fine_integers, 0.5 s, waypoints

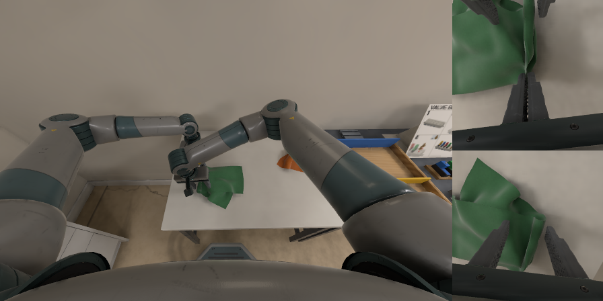R 436 117 51, 13 -13 -98, -2 99 -13, 60. L 544 119 55, -12 -13 -98, -2 99 -13, 3. Base. Head 0 52. Camera 132 2 716, 61 0 -79, 0 -100 0
43634,11656,5129,-370,30086,-1923,6047,54370,11863,5516,206,-30160,1931,299,0,0,0,-11,9072

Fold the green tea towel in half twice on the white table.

42755,11076,8454,-356,29112,-1242,6047,55838,10984,10014,215,-30114,1920,201,7,43,-1,1,9071
